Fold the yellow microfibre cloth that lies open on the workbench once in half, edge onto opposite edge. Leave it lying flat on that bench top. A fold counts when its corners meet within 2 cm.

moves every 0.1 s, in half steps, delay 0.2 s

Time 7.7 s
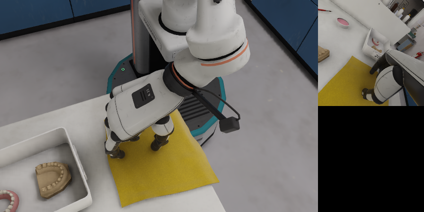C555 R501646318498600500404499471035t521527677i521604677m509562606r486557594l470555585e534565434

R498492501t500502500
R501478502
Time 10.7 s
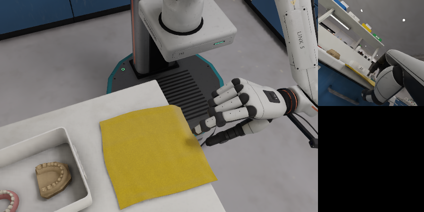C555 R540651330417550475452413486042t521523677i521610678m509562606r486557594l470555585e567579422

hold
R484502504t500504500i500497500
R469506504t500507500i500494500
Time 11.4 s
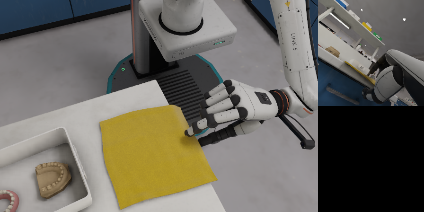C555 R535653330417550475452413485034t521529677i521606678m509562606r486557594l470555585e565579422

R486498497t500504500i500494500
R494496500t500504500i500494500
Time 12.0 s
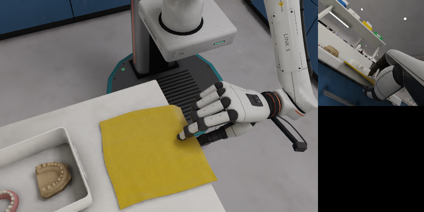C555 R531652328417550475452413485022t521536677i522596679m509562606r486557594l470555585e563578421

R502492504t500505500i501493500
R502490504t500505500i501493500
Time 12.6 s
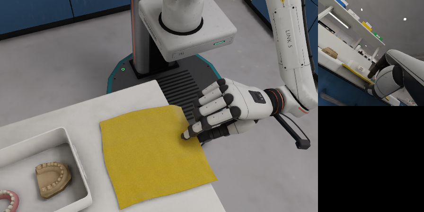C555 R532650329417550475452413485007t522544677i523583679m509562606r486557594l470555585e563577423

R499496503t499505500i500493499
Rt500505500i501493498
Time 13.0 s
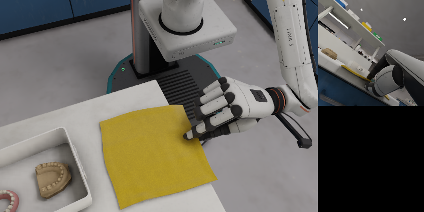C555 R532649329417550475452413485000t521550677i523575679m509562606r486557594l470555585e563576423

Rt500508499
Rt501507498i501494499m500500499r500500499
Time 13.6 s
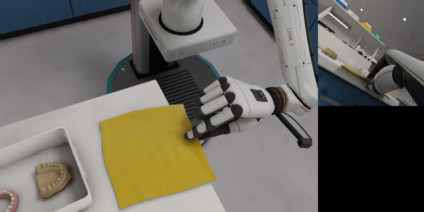C555 R532649329417550475452413485000t521553677i523574679m509562603r486557592l470556583e563576423

Rt502517495i503486495m500500496r500500496
Rm500500496r500501496l500501497
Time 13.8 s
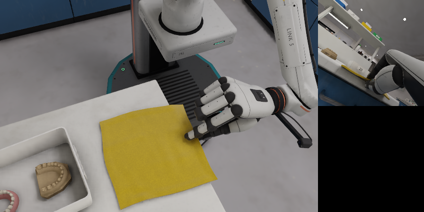C555 R532649329417550475452413485000t521552678i524573678m509562600r486557589l470556580e563576423

Ri502486495m500500496r500501496l500501497
Rm500500496r500501496l500501497
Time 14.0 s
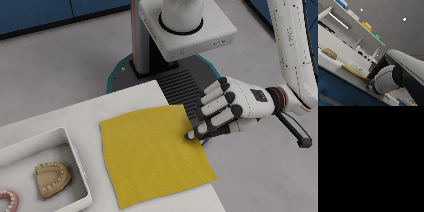C555 R532649329417550475452413485000t521552678i524573678m509562597r486557587l470557578e563576423

R498496501500500496500m500500496r499501496l500501497
R496490502503500488500m500501496l500501497
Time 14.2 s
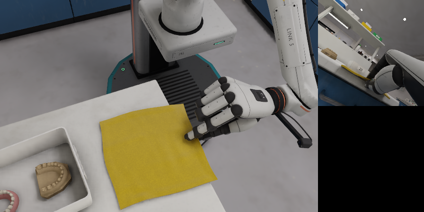C555 R532649329417550475452413485000t521553678i524573679m509562595r486558584l470558576e563576423

R496484500507500480500r499502498
R493480499508500473500m500502498r500502498l500501498
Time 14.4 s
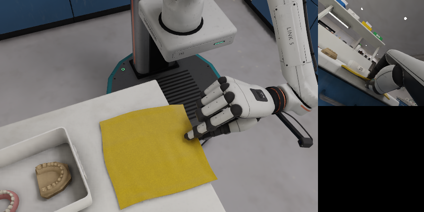C555 R532648329418552475450415485000t521553678i523573678m509562592r486558582l469558574e562576423

R488480498508500468500
R481480497510498463500r500502499
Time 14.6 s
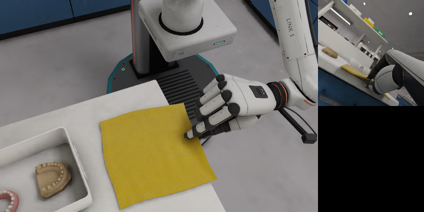C555 R532647329423559477443420483000t521553678i523573678m509563590r486559581l469559573e561573426

R474480496511498460500
R472480495511500460500
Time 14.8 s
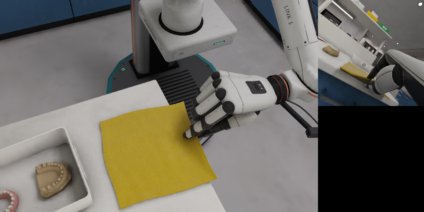C555 R531646328431569480434428480000t521553678i524573678m509564589r486560580l469560572e558570430

R471480493511500460500
R467480494510500461500t501515495i502488496
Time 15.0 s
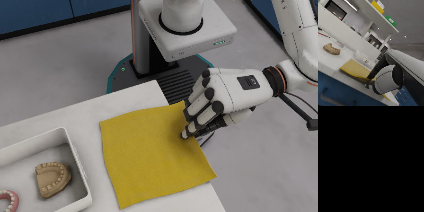C555 R529645328442579483424439477000t521552678i524573678m509564589r486561580l469560572e553566434

R467484494510500461500t501516495i502487495l501499501
R466486493510498463500t502517495i503486495
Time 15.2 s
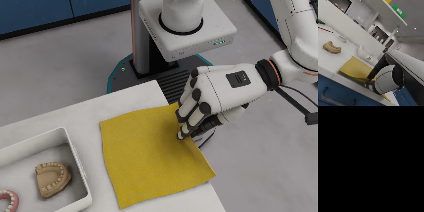C555 R526644327454588487416452474000t521552678i524573678m509564589r486561580l469560572e549564438

R465486493509498464500
R462488492509500464500
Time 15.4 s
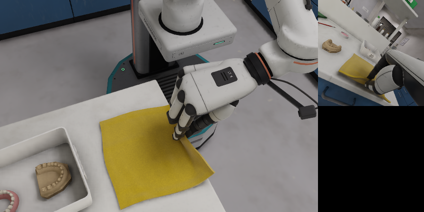C555 R524643326467594491410466473000t521552678i524573678m509564589r486561580l469559572e546562440

R462492492509500466500l500501500
R459496491509500466500
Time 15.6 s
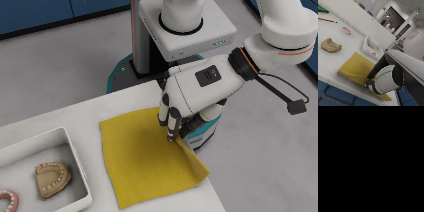C555 R520642325481598495406480472000t522553678i525573678m509564589r486561580l469559573e543562442

R459496491508500468500
R459496491506500469500
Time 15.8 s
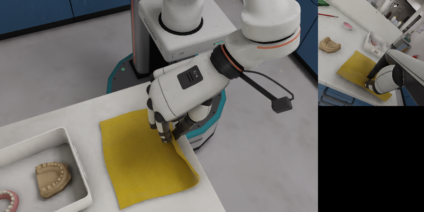C555 R517641324494600499405494471000t522553678i525573678m509564589r486561580l469559572e540562441

R459496491507500471500
R457496492506500474500
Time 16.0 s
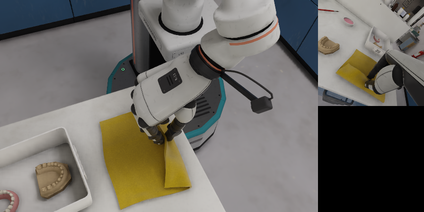C555 R513641323506600503404506471000t522553678i525573678m509564589r486561580l469560572e537562439

R459498489505500476500
R457500490505500481500
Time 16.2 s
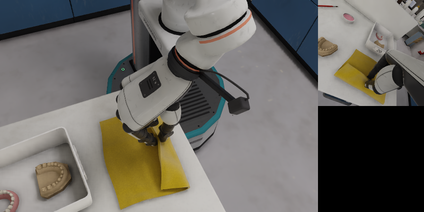C555 R510641322517598506406518471000t522553678i525573678m509564589r486561580l469560572e534563437

R457502492503500486500
R457502490502500488500
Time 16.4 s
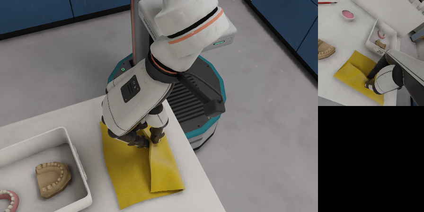C555 R505641320525596508408527472000t522552678i525573678m509564589r486561580l469560572e531565433

R459502491
R464502491499500503500
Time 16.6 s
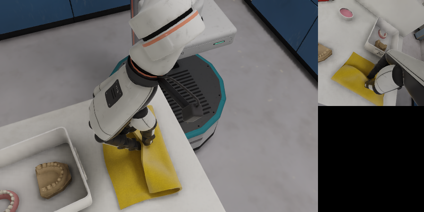C555 R501641319530595510409532472000t522552678i525573678m509564589r486561580l469560572e528567430

R469502494497500508500i501486495
R474504494495500513500
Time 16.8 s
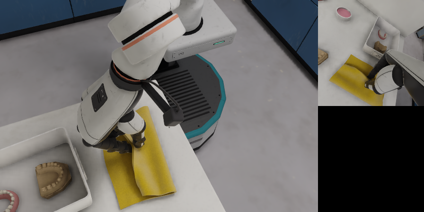C555 R496642318532594510410534472000t522552678i525573678m509564589r486561580l469560572e526569428

R476506495495502513500
R481502497495500513500
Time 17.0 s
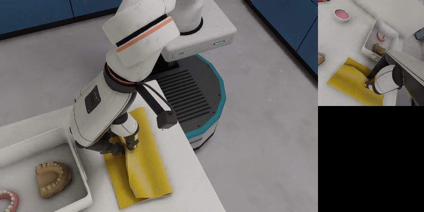C555 R493642317529595509409530472000t521552678i524573678m509564589r486561580l469560572e525569427

R487504499497500512500t502518494
R493504499497500512500
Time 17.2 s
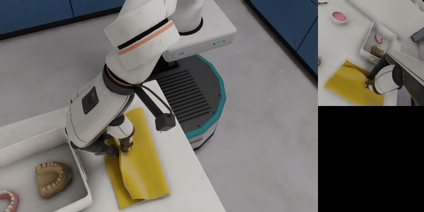C555 R490643316524597507407525472000t521552678i524572678m509564589r486561580l469560572e525569427

R496504500498500510500
R498500501498500505500
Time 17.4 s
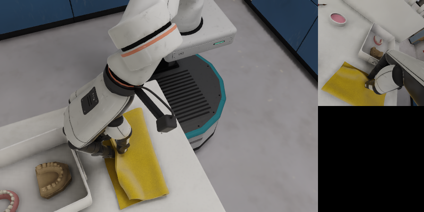C555 R489644316520598506406521471000t521552678i524572678m509564589r486561580l469560572e526569428

hold
hold
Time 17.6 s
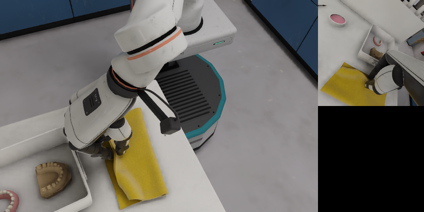C555 R488645315517598506406518471000t521552678i524572678m509564589r486561580l469560572e526569428

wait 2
R509494507498500510500
R519490509495500519500
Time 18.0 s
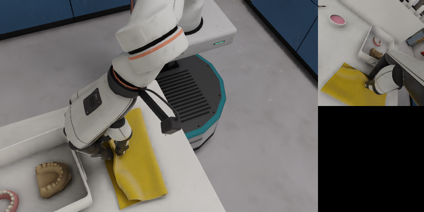C555 R488645315517598505406517471000t521552678i524572678m509564589r486561580l469560572e527568428

R524486510492500523500
R523488508492500523500
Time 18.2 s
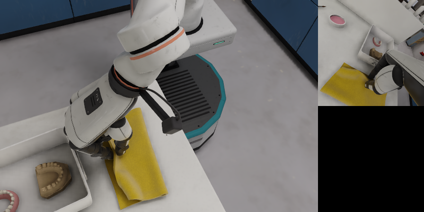C555 R488644316514599505405515471000t521552678i524572678m509564589r486561580l469560572e527568429

R523490508494500522500
R523490508494500522500
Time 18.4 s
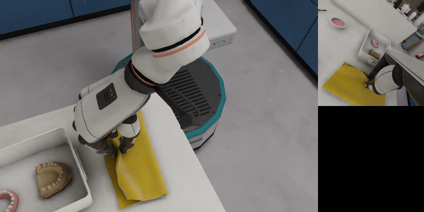C555 R490643316506600502405506471000t521552678i524572678m509564589r486561580l469560572e530566432

R521490508494500522500
R520490507495500519500
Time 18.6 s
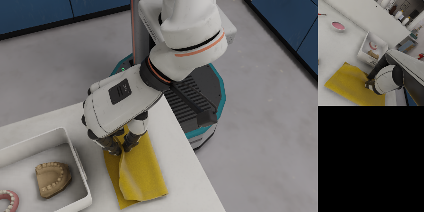C555 R492642317497600499404497471000t521552678i524573678m509564589r486561580l469560572e532564435

R512494503497500512500
hold
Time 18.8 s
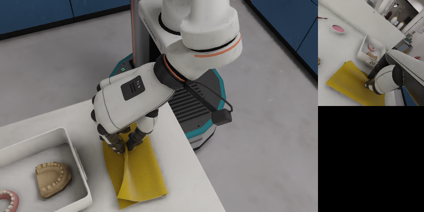C555 R494641317489599496405488471000t521552678i524573678m509564589r486561580l469560572e534563437

hold
R499500503
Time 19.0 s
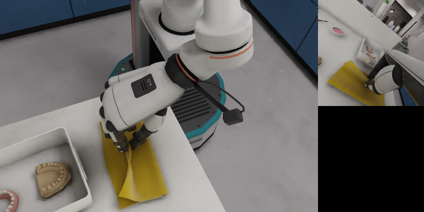C555 R496640317483598494406482471000t521553678i524573678m509564589r486561580l469560572e536563438

hold
R500500504
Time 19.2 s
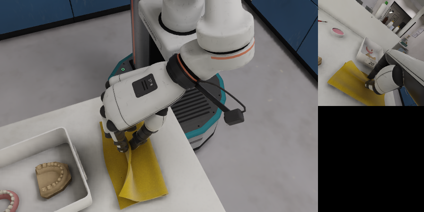C555 R495640317483598494406482471000t521553678i524573678m509564589r486561580l469560572e536563438

hold
hold
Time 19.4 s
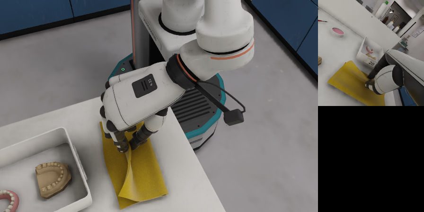C555 R495640318483598495406482471000t521553678i524573678m509564589r486561580l469560572e536563438

hold
hold
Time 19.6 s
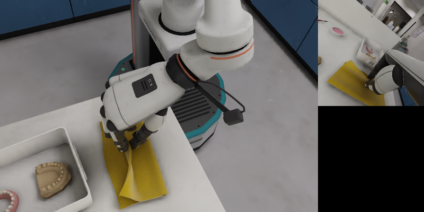C555 R495641318483598495406482471000t521553678i524573678m509564589r486561580l469560572e536563438

hold
R494502500503500497500
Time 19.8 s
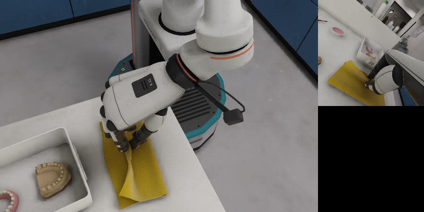C555 R495641318483598495406482471000t521553678i524573678m509564589r486561580l469560572e536563438

R486506497503500492500
R481508497502500490500
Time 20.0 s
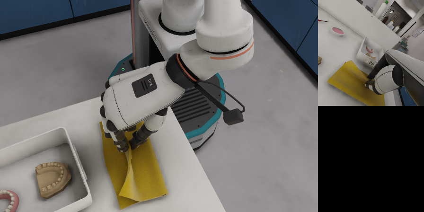C555 R495641318483598495406482471000t521553678i524573678m509564589r486561580l469560572e536563438

R483506496501500491500
R484506498501500491500
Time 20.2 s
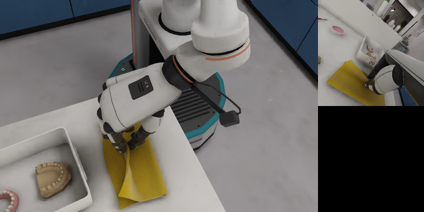C555 R494642317486599496405485471000t521553678i524573678m509564589r486561580l469560572e535563437

R484508498503500492500
R483506496503500492500
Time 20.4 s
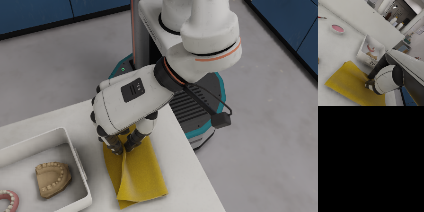C555 R492642317489599497405489471000t521552678i524573678m509564589r486561580l469560572e534564436

R484506498501500491500
R491502499
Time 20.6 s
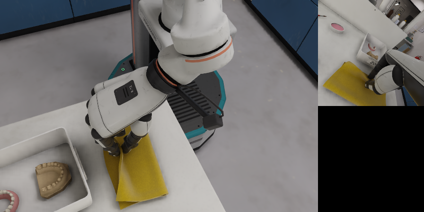C555 R491644316493600498405492471000t521552678i524573678m509564589r486561580l469560572e533565434

hold
hold
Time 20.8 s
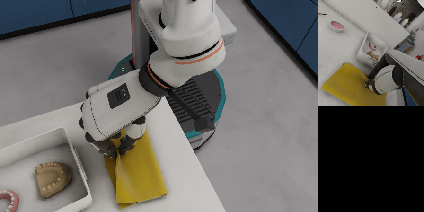C555 R489645316496600499404496471000t521552678i524573678m509564589r486561580l469560572e532565433

hold
hold
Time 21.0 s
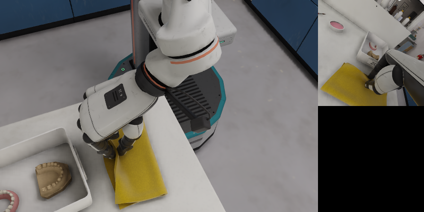C555 R489645316497600499404497471000t521552678i524573678m509564589r486561580l469560572e531565433

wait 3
R498496501502500499500t502515495i502489496m500500501r500500501l501499501
R498496501501500497500t501503497i500502499m500498506r500498505l501498505
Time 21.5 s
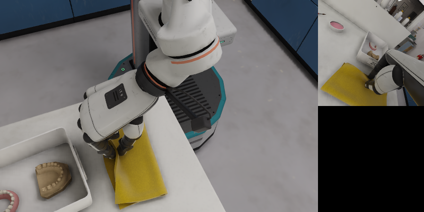C555 R489645316497600499404496471000t521552678i524573678m509564589r486561580l469560572e531565433

R498498501t501490499i498520502m500497511r500495508l501497509
R496496502t501485500i498522501m500499508r500498506l501497509
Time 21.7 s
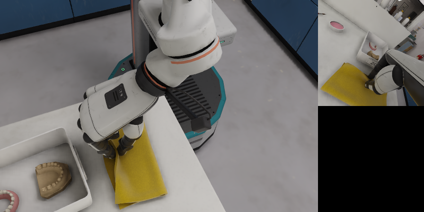C555 R489644316497600499404497471000t521552678i524573678m509564590r486561580l469560573e531565433

R496494502t501485501i498520500m500500504r500499503
R496494500t500492500i499508498m500500503r500500503l501499504
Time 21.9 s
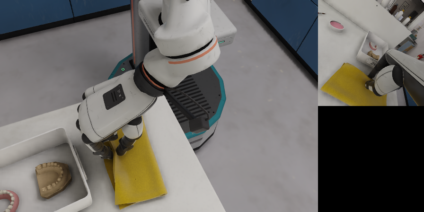C555 R489645316498600499404498471000t521552676i523577678m509562596r486559585l469557577e531565433

R496494500499500503500t500498500m500500503r500500503
R496492500500500504500i500499500m500500503r500500503
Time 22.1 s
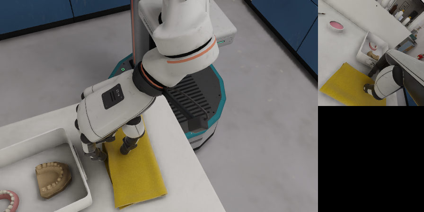C555 R488644316498600499404498471017t522540677i522593679m509562600r486558588l470556582e531565433

R496490502m500500503r500500503
R498488501499500503500m500500503r500500503
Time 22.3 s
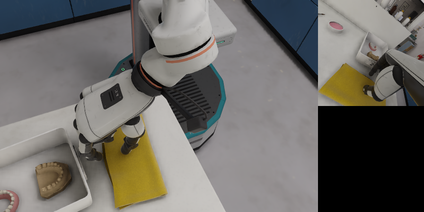C555 R488644315497600499404497471020t522537677i522596678m509562602r486557590l470555584e531565433

R499482503
R502476504
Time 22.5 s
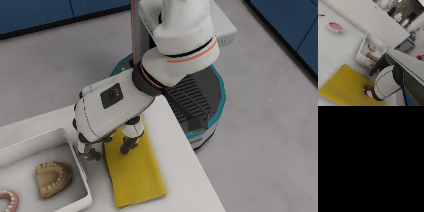C555 R487643315496600499405496471020t522537677i522596678m509561603r486557592l470555585e531566433

R502468504
R504462505
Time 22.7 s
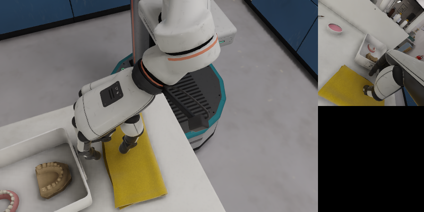C555 R487641315495600499405495471020t522537677i522595678m509561605r486557593l470555585e531565433

R510454513
R516448523501500497500
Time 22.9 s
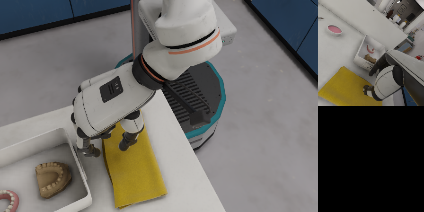C555 R487638315495600499405495471020t522537677i522595678m509561605r486557594l470555585e531565434

R525442537502500495500
R531440548501500493500
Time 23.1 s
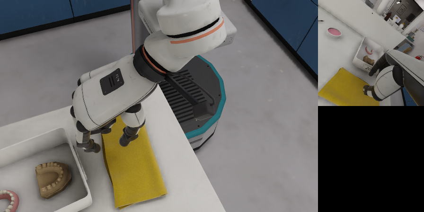C555 R488633316495600499405495471020t522537677i522595678m509562605r486557594l470555585e532564435

R533442551502500495500
R531446552503500497500
